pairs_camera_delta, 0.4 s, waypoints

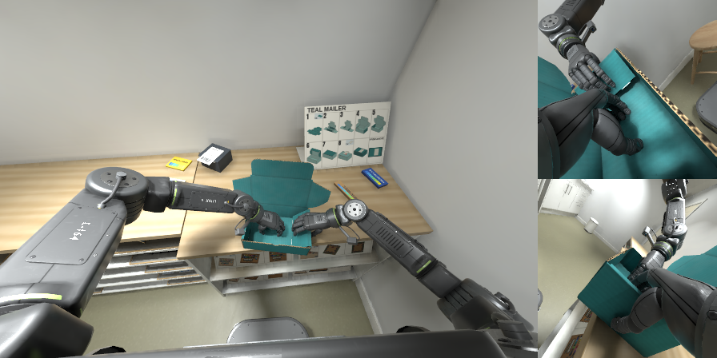R 125 199 647, -29 63 72, -96 -21 -20, 45, tips 13 12 105, 18 70 105, 3 70 105, -10 68 102, -23 68 92. L 7 203 672, 0 67 74, -100 -5 5, 43, tips 12 -12 104, 17 -69 105, 3 -67 105, -11 -68 102, -23 -70 92. Base. Head -3 48. Camera 1510, 0 -67 -74

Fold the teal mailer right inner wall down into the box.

R: position x=+0 y=+1 z=+2 rotation rx=-0.1 ry=+0.2 rz=-0.3 grip=-21 thumb thumb_x=+0 thumb_y=+9 thumb_z=-1 index index_x=+0 index_y=-9 index_z=-1 middle middle_x=+0 middle_y=-6 middle_z=-1 ring ring_x=+0 ring_y=-1 ring_z=+0 little little_x=+0 little_y=-5 little_z=+0 | L: position x=-2 y=+4 z=+4 rotation rx=-0.1 ry=+0.0 rz=+0.1 grip=+1 thumb thumb_x=+0 thumb_y=+0 thumb_z=+1 index index_x=+0 index_y=+2 index_z=+0 middle middle_x=+0 middle_y=+0 middle_z=+0 ring ring_x=+0 ring_y=+0 ring_z=+0 little little_x=+0 little_y=+0 little_z=+0 | base forward=+0 left=+0 turn_left=+0.0 | head pan=-0.2 tilt=+0.0
